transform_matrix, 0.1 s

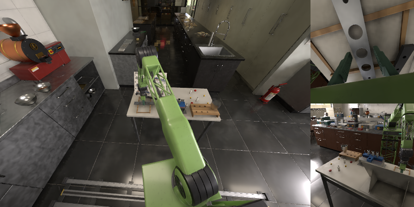R 920 142 25, 0 0 -100, 98 -19 0, 60. Base. Camera 19 179 938, 68 -13 -72, -19 -98 0
matrix: 0.195 0.981 -0.001 0.920 0.981 -0.195 -0.002 0.142 -0.002 0.000 -1.000 0.025; gripper: 0.060
base: 0.000 0.000 0.000

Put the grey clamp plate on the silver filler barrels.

matrix: 0.195 0.981 0.000 0.919 0.981 -0.195 -0.002 0.141 -0.001 0.001 -1.000 0.015
